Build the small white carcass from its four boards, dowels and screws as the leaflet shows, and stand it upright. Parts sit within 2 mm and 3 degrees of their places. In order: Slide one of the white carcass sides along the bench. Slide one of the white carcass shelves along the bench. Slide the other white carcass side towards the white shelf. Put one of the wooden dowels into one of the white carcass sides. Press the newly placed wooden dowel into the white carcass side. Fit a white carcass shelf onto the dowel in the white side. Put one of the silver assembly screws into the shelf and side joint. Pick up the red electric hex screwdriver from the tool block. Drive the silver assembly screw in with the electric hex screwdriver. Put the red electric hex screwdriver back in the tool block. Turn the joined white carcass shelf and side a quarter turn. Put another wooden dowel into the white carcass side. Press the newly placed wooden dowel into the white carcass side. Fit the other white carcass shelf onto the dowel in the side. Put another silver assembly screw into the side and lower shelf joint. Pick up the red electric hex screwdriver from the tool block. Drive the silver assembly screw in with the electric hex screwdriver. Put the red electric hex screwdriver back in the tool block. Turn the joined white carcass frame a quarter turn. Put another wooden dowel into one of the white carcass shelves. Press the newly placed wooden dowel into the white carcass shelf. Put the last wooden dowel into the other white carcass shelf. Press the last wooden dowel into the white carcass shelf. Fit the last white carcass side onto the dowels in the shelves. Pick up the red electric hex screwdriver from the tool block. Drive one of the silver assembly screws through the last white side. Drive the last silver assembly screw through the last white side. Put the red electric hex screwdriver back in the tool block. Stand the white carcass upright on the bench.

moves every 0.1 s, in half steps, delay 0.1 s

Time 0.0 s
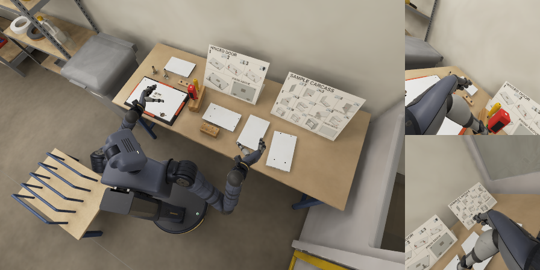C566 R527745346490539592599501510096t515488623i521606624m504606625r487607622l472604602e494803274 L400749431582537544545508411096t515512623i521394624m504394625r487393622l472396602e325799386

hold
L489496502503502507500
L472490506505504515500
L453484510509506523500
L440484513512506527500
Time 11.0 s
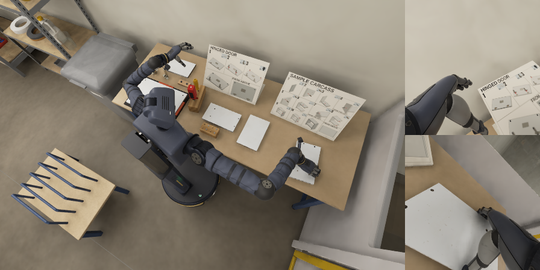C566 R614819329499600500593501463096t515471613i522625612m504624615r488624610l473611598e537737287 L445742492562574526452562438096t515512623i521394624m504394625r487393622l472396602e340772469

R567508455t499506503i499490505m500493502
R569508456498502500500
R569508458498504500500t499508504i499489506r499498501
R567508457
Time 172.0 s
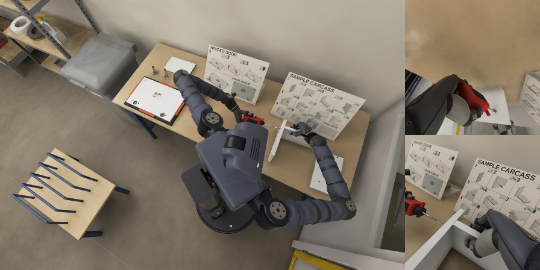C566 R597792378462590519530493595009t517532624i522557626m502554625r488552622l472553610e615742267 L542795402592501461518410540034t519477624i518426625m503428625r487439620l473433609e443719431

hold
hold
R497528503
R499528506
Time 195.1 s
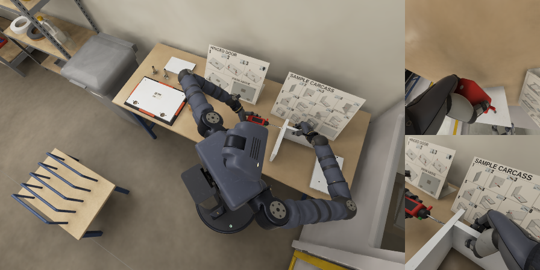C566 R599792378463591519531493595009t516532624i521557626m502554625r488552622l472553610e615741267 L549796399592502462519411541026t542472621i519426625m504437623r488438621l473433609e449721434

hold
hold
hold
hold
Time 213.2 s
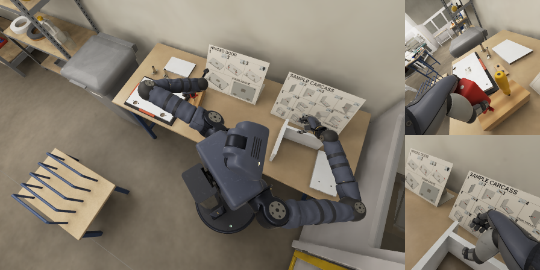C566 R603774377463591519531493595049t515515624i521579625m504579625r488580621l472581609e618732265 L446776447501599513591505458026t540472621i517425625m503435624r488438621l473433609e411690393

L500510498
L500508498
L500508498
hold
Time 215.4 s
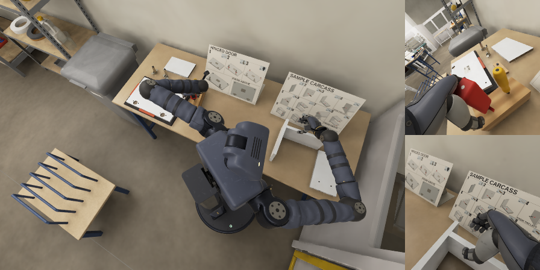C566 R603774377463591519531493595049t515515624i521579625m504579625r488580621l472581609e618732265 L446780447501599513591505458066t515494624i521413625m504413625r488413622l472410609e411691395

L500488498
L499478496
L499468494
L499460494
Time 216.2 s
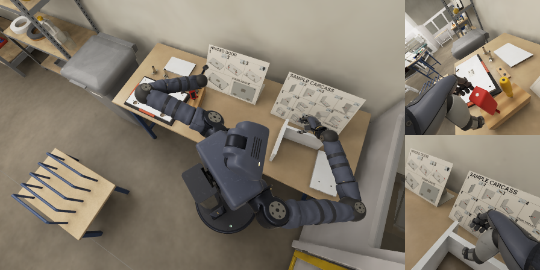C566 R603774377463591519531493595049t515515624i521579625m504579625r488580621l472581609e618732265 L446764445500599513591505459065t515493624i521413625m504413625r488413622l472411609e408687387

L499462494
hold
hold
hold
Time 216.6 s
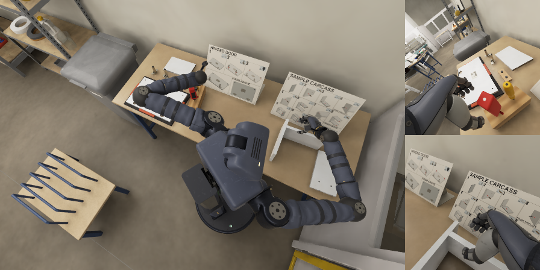C566 R603774377463591519531493595049t515515624i521579625m504579625r488580621l472581609e618732265 L446757444500599513591505458065t515493624i521413625m504413625r488413622l472411609e407685383

hold
hold
R500496500 L500496500
R500484500e500486500 L500484500e500486500
R500468500e500468500 L500470500e500468502
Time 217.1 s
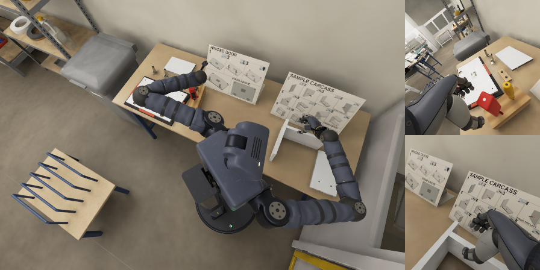C566 R603774377463591519531493595049t515515624i521579625m504579625r488580621l472581609e618732265 L446757444501599513591505458065t515493624i521413625m504413625r488413622l472411609e407685383

R500456500e500456500 L500456500e500456502
R500448500e500452500 L500448498e500452498
R500444500e502450500 L500444498e501452496
R500450500e500454500 L500450500e500456498
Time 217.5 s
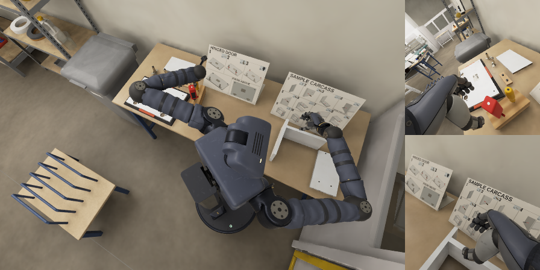C566 R603763377463591519531493595049t515515624i521579625m504579625r488580621l472581609e618723265 L446746444501599513591505458065t515493624i521413625m504413625r488413622l472411609e407677382

R500458498e500458500 L500456500e500458500
R500460500e500458500 L500460500e500458500
R500460500e500460500 L500462500e500458500
R500464500e500462500 L500466500e502462502
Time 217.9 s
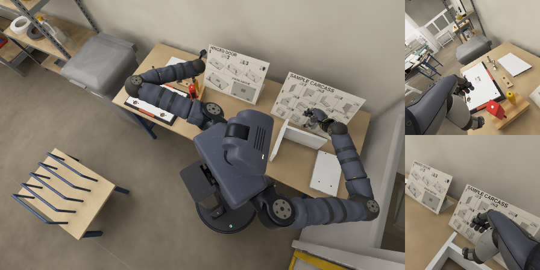C566 R603753377463591519531493595049t515515624i521579625m504579625r488580621l472581609e618713265 L446737444501599513591505458065t515493624i521413625m504413625r488413622l472411609e407667382

R500478500e498470500 L500476500e501468506
R500492500
hold
hold
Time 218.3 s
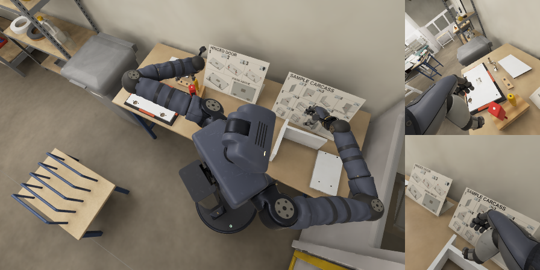C566 R603749377463591519531493595049t515515624i521579625m504579625r488580621l472581609e618707265 L446733444501599513591505458065t515493624i521413625m504413625r488413622l472411609e407660383

hold
hold
R510496472505508495500
R521492443508516490500
R529490422511522488500
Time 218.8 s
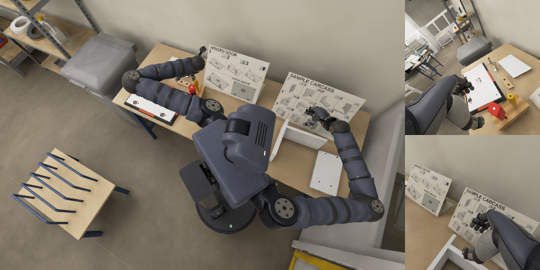C566 R604749375465591521533491594049t515515624i521579625m504579625r488580621l472581609e618707262 L446733444501599513591505458065t515493624i521413625m504413625r488413622l472411609e407661383

R533490413516526485500
R534492409516528485500
R534490411514526485500
R533490413514526485500
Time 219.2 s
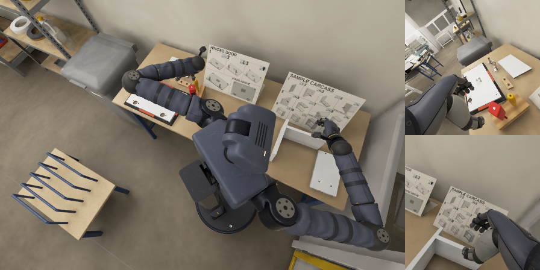C566 R611747357480591536548477584049t515515624i521579625m504579625r488580621l472581609e615709239 L446732444501599513591505458065t515493624i521413625m504413625r488413622l472411609e407661383

R533492413514528485500
R534494411514528483500e450498409
R536492412514526483500
R536492412514526485500
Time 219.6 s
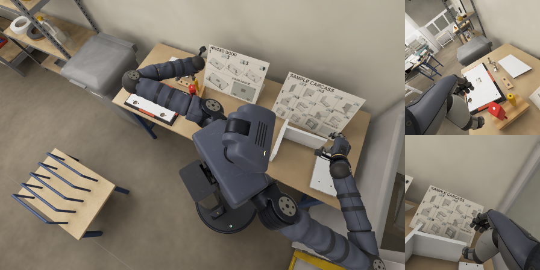C566 R620745338501588548561462569049t515515624i521579625m504579625r488580621l472581609e605710217 L446733444501599513591505458065t515493624i521413625m504413625r488413622l472411609e407661383

R535494414514528485500
R533494415514528483500
R533492417514526483500
R530494427513522487500
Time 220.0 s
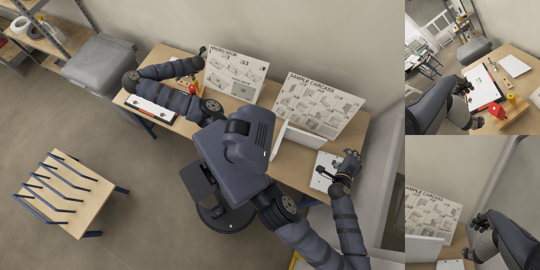C566 R629743319522581555568447551049t515515624i521579625m504579625r488580621l472581609e592706201 L446732444501599513591505458065t515493624i521413625m504413625r488413622l472411609e407661383

R523496442510518490500
R514498466506512493500
R506498491
hold
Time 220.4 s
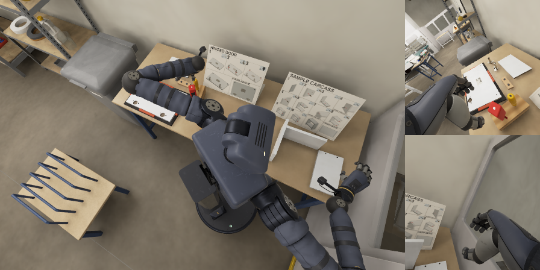C566 R634742306536574557569438537049t515515624i521579625m504579625r488580621l472581609e586699194 L446732444501599513591505458065t515493624i521413625m504413625r488413622l472411609e407661383

hold
hold
L504500499
L514506501499502494500
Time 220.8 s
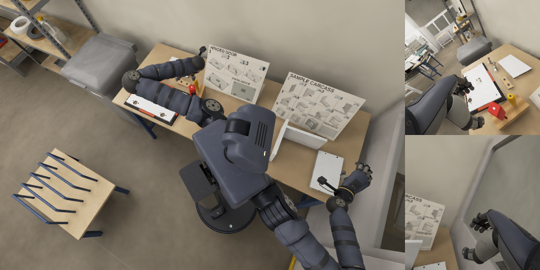C566 R634742307536574556569438537049t515515624i521579625m504579625r488580621l472581609e586699194 L446733444501599513591505458065t515493624i521413625m504413625r488413622l472411609e407661383

L530514504499502487500e503500513
R500500500 L546520506498502481500e509498523
L565526504497504475500e510502529
L582530500495504468500e509508533
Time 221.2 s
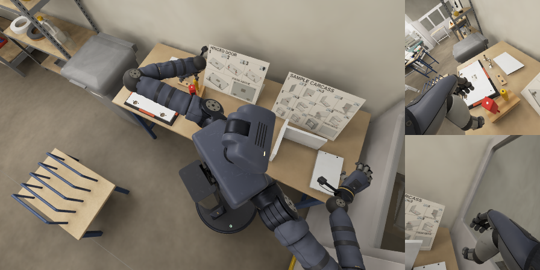C566 R634742307536574556569438537049t515515624i521579625m504579625r488580621l472581609e586699194 L453735445509599512590497457065t515493624i521413625m504413625r488413622l472411609e408661386

L597532495492502461500e516510540
L611532490489500455500e519512545
L625532482484498449500e522516550
L639528473479494444500e527520555
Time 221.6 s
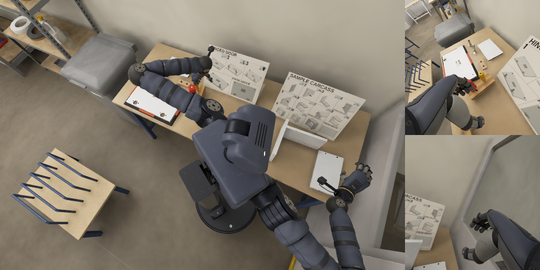C566 R634742306536574556569438537049t515515624i521579625m504579625r488580621l472581609e586699194 L475742444537593506585469457065t515493624i521413625m504413625r488413622l472411609e412663395

L650520461474490441500e530524558
L656510450467486437500e534528559
L658500441457482435500e538532560
L660486435449476435500e544538561
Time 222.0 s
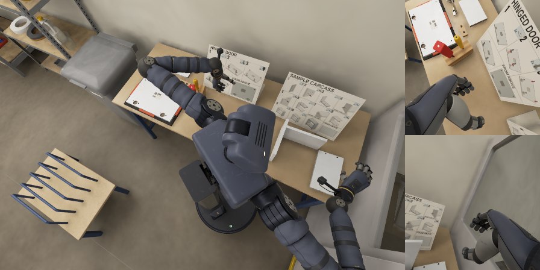C566 R634742307536574556569438537049t515515624i521579625m504579625r488580621l472581609e586699194 L509746435573568495565429473065t515493624i521413625m504413625r488413622l472411609e419669408

L656472432442472438500e548542560
L648460430433468440500e549546556
L639448434425464442500e556552551
L629442442415460447500e559558548
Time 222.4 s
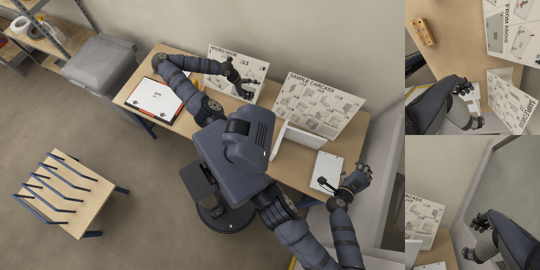C566 R634742307536574556569438537049t515515624i521579625m504579625r488580621l472581609e586699194 L544739420597524494525405521065t515493624i521413625m504413625r488413622l472411609e430678422

L619440454410460454500
L606440466404458461500
L593448477399458466500
L582458489396458471500
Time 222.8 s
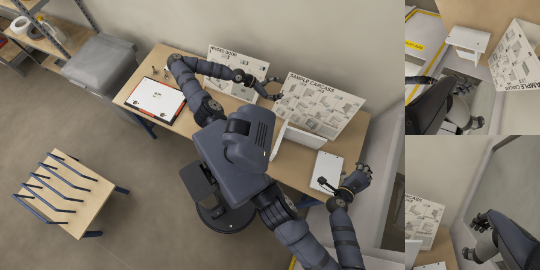C566 R634742307536574556569438537049t515515624i521579625m504579625r488580621l472581609e586699194 L571725412597493521479439577065t515493624i521413625m504413625r488413622l472411609e444692431

L572472499395458477500e571582513
L562490505394460481500e566584506
L551508509395460485500
L541522507400460490500
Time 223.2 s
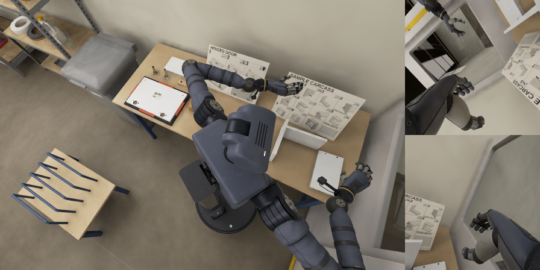C566 R634742306536574556569438537049t515515624i521579625m504579625r488580621l472581609e586699194 L586720413585507553447515583065t515493624i521413625m504413625r488413622l472411609e459708435

L534540505403460495500
L525552499408462498500e557566482
L519560490414464502500e554560479
L512564482419464505500e551558474
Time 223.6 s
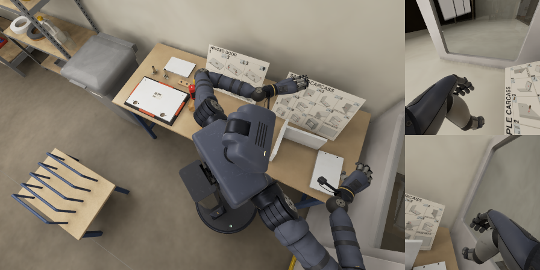C566 R634742306536574556569438537049t515515624i521579625m504579625r488580621l472581609e586699194 L593729414569546556430564533065t515493624i521413625m504413625r488413622l472411609e472724433

L505566477426466508500e546554469
L500562471434468510500e539550470
L495560466442472512500e537544469
L492552463450474512500e533538472
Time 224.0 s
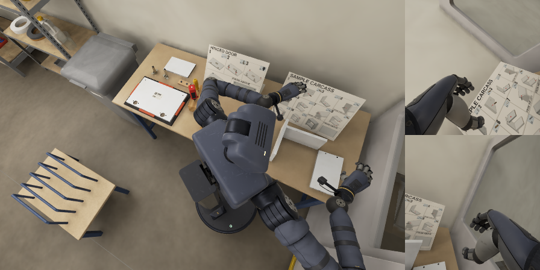C566 R634742306536574556569438537049t515515624i521579625m504579625r488580621l472581609e586699194 L594745408553577536426563476065t515493624i521413625m504413625r488413622l472411609e482735426

L492546463459478511500e528532473
L491538467464482513500e524526477
L490530471471484510500e519520480
L493522476480488508500
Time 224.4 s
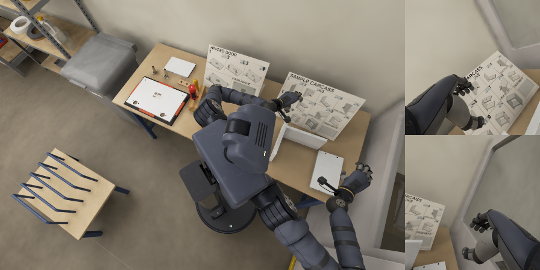C566 R634742306536574556569438537049t515515624i521579625m504579625r488580621l472581609e586699194 L592756400541590516428543445065t515493624i521413625m504413625r488413622l472411609e488743421

L496516483486492507500
L496510491491496504500
hold
hold
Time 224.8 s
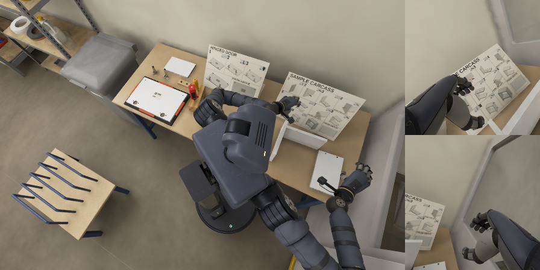C566 R634742306536574556569438537049t515515624i521579625m504579625r488580621l472581609e586699194 L591760395536593507431532435065t515493624i521413625m504413625r488413622l472411609e490746418

hold
hold
L518514482498494510500t500496500i500504500m500503500r500503500l500502500
L539528462494488517500t500494500i500505500m500505500r500505500l500504500
L555538445493484523500i500505500r500505500l500504500
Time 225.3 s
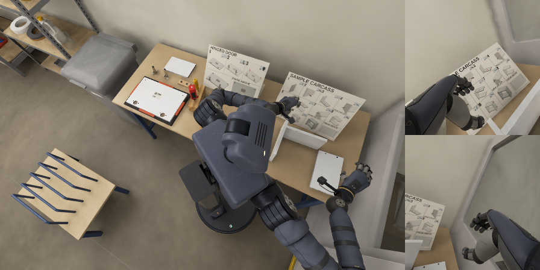C566 R634742307536574556569438537049t515515624i521579625m504579625r488580621l472581609e586699194 L592761394533594507431529434063t515493624i521414625m504414625r488414622l472411609e493747416

L563544438494482525500t500495500i500504500m500505500r500505500l500504500e608516429
L562546434494482527500t500489499i500506500m500503500l500504500e607506425
L559542437492482527500t500498500i500502500l500502500e597498421
L553538446493482523500t501489499i500507500m500503500l500501500e582492426
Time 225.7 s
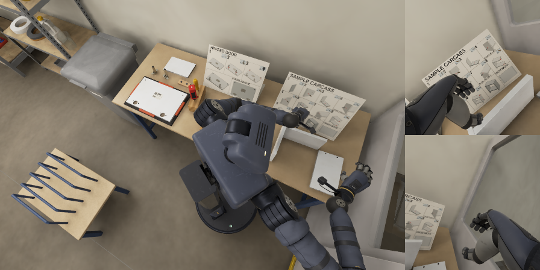C566 R635742306536574556569438537049t515515624i521579625m504579625r488580621l472581609e586699194 L604771381514599505437513424049t515484624i521421625m504420625r488420622l472417609e516750401

L542532456494486519500t500504500i500499500m500501500
L524518475
L506506491500498502500t499506501
hold
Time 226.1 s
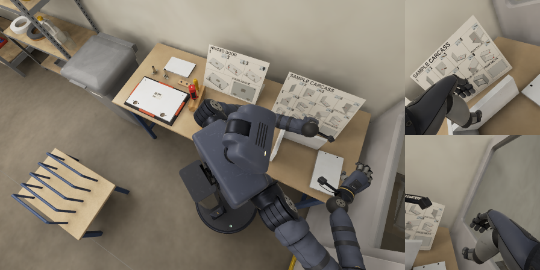C566 R635742306536574556569438537049t515515624i521579625m504579625r488580621l472581609e586699194 L613778371500600501443501418046t515483624i521423625m504422625r488420622l472418609e530749388

L498498502
hold
hold
L502500500
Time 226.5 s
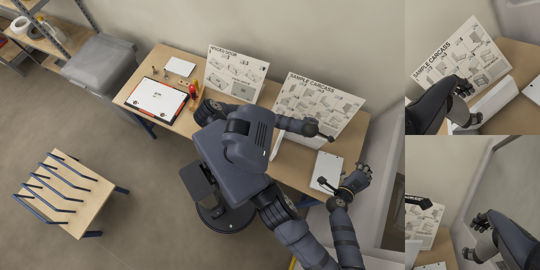C566 R634742307536574556569438537049t515515624i521579625m504579625r488580621l472581609e586699194 L613778371500600501444501417049t515485625i521421625m504422625r488420622l472418609e530749388

hold
hold
hold
hold
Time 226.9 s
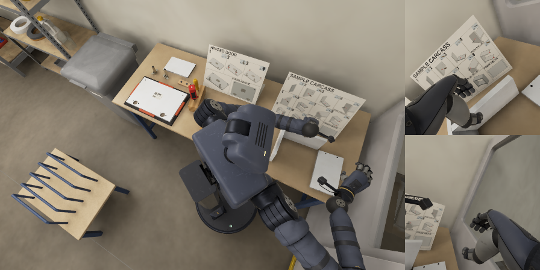C566 R634742306536574556569438537049t515515624i521579625m504579625r488580621l472581609e586699194 L613778371500600501444501417048t515485625i521421625m504422625r488420622l472418609e530749388

hold
L500526502
L499552504
L499562504
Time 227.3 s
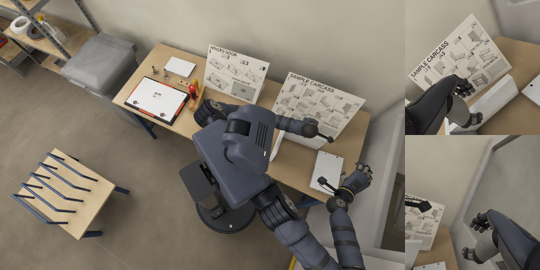C566 R634742306536574556569438537049t515515624i521579625m504579625r488580621l472581609e586699194 L613782372500600501444501417048t515485625i521421625m504422625r488420622l472418609e529749388

L500558502
L500552500
L500544500
L500536500
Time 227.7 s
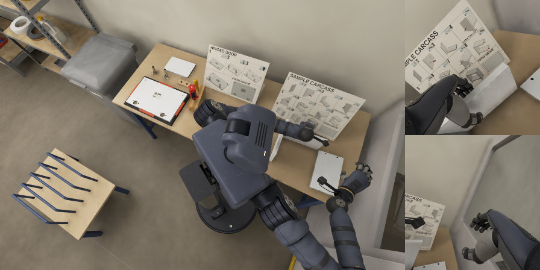C566 R634742306536574556569438537049t515515624i521579625m504579625r488580621l472581609e586699194 L613794372500600501444501417048t515485625i521421625m504422625r488420622l472418609e526753386

L498530500
L498516500e500500502
L500504500
hold
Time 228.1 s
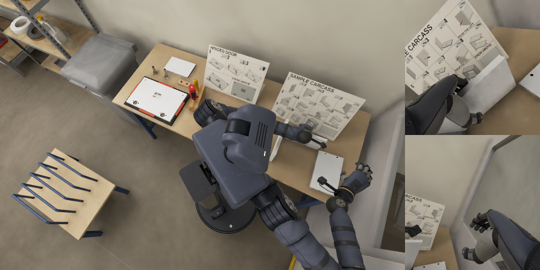C566 R634742306536574556569438537049t515515624i521579625m504579625r488580621l472581609e586699194 L613799372500600501444501417048t515485625i521421625m504422625r488420622l472418609e525754385

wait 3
L498500500
hold
L498500502
hold
hold
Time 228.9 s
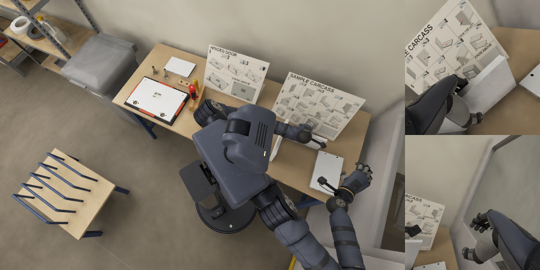C566 R634742306536574556569438537049t515515624i521579625m504579625r488580621l472581609e586699194 L613799372500600501444501417048t515485625i521421625m504422625r488420622l472418609e525754385

hold
Lt500494500i500505500m500504500r500505500l500504500
hold
Lt500494500i500505500m500504500r500505500l500504500
Lt500495499i500505500m500504500r500505500l500504500
Lt500495499i500505500m500504500r500505500l500504500
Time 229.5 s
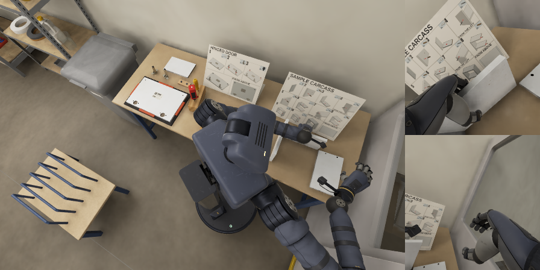C566 R634742306536574556569438537049t515515624i521579625m504579625r488580621l472581609e586699194 L613799372500600501444501417039t515480625i521426625m504425625r488425622l472422609e525754385

Lt500496500i500505500m500504500r500505500l500504500
Li500505500m500504500r500505500l500504500
Lt500497500i500505500m500504500r500505500l500505500
Lt500496500i500505500m500504500r500505500l500505500
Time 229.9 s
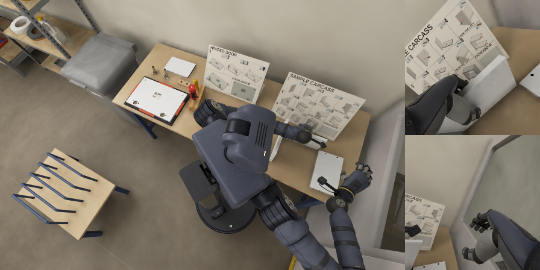C566 R634742306536574556569438537049t515515624i521579625m504579625r488580621l472581609e586699194 L613799372500600501444501417028t515475624i521433625m504431625r488432622l472428609e525754385

Lt500496500i500505500m500504500r500505500l500505500
Lt500496500i500505500m500504500r500505500l500506500
Lt500496500i500505500m500504500r500505500l500506500
Lt500496500i500505500m500504500r500505500l500506500
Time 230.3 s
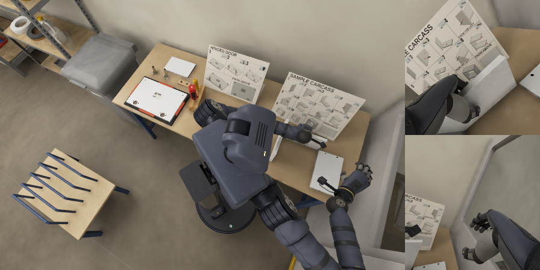C566 R634742306536574556569438537049t515515624i521579625m504579625r488580621l472581609e586699194 L613799372500600501444501417018t515470624i521439625m504436625r488438622l472434609e525754385

Lt500501500i500501500m500504500r500505500l501506500
Li500500499m500504500r500505500l501506500
Lm500504500r500505500l500506500
Lm500504501r500505500l500505500
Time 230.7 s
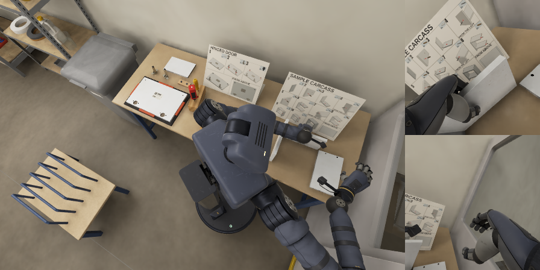C566 R634742306536574556569438537049t515515624i521579625m504579625r488580621l472581609e586699194 L613799372500600501444501417015t515471625i521440626m504441625r488444622l473442610e525754385

Lm500505500r500500499
Lt500490498i500503499m500502499r500501499l500499500
Lt503471489i499513495m501506496
Lt506457477i499522490m501511493r501506497
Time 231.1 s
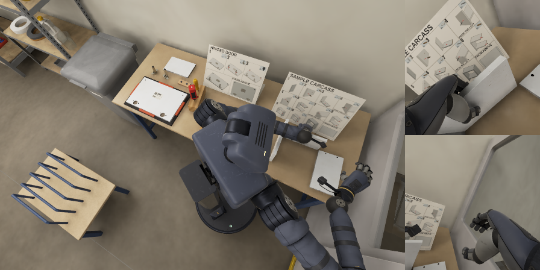C566 R634742307536574556569438537049t515515624i521579625m504579625r488580621l472581609e586699194 L613799372500600501444501417013t515470624i521440625m504444626r487445622l472446610e525754385

Lt506454473i499524488m501514492r501508496
Li499525488
Li499526488m501515493l500501500
hold
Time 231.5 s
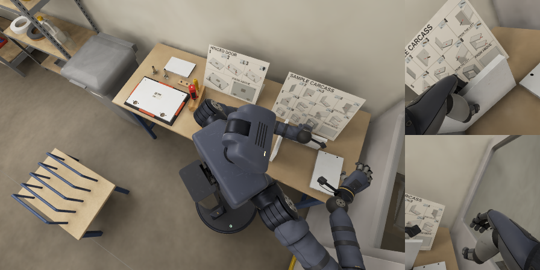C566 R634742306536574556569438537049t515515624i521579625m504579625r488580621l472581609e586699194 L613799372500600501443501418009t516466624i521441625m504443625r487446621l472445610e525754385

hold
hold
L498496502498500498500
L493492505497500493500
L486484507494500489500
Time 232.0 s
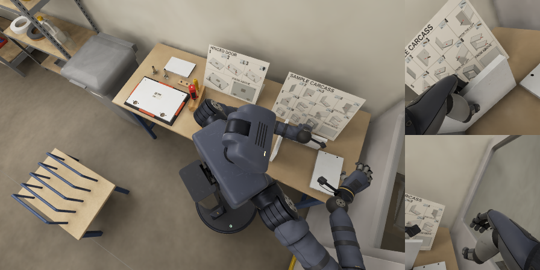C566 R634742306536574556569438537049t515515624i521579625m504579625r488580621l472581609e586699194 L613799372501600501443501418009t516467624i522441625m504444625r487446621l472446610e524754386

L481478510491500484500
L475472513489500477500
L468468515486500472500
L463468519484498470500
